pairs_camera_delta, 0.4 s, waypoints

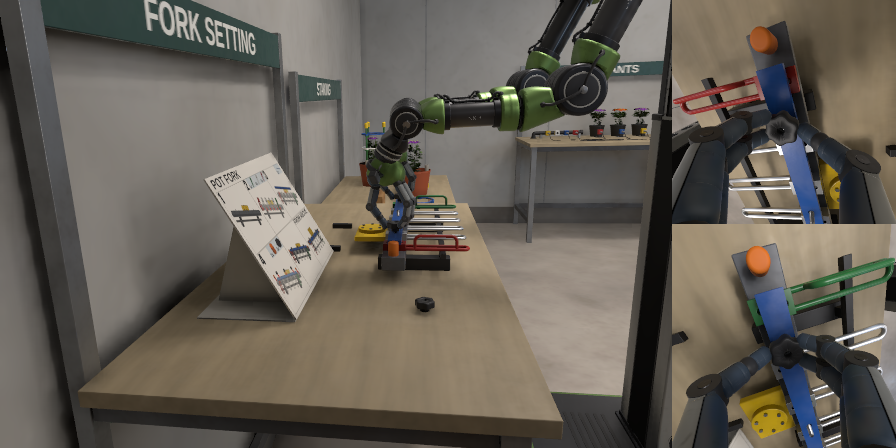R 185 -88 1495, 20 96 18, 93 -12 -36, 26, tips 0 -21 144, 12 22 146, -12 22 146. L 133 -5 1170, 18 97 15, -85 8 53, 27, tips 0 22 145, 12 -21 146, -12 -21 146. Base. Camera 396, -4 -97 -24

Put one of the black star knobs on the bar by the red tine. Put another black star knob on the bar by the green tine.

R: position x=+3 y=+2 z=+2 rotation rx=+2.0 ry=+53.4 rz=+13.2 grip=-15 thumb thumb_x=+0 thumb_y=+16 thumb_z=-6 index index_x=+0 index_y=-13 index_z=-4 middle middle_x=+0 middle_y=-13 middle_z=-4 | L: position x=+4 y=+0 z=+1 rotation rx=+1.8 ry=+53.6 rz=+13.0 grip=-15 thumb thumb_x=+0 thumb_y=-13 thumb_z=-4 index index_x=+0 index_y=+9 index_z=-2 middle middle_x=+0 middle_y=+11 middle_z=-3 | base forward=-1 left=+0 turn_left=+0.0
